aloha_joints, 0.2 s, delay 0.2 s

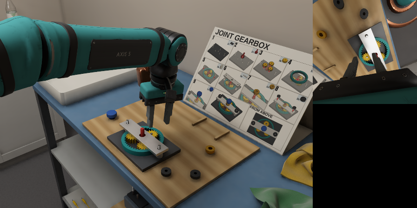R joints 2 -9 114 5 77 -63, 548 5 108, -4 8 -100, -87 49 8, 42. Camera -35 -408 591, 70 50 -51, 58 -81 -1
[0.028, -0.152, 1.993, 0.085, 1.344, -1.103, 0.38]

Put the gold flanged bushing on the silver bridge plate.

[0.187, -0.142, 1.996, 0.157, 1.191, -0.825, 0.38]
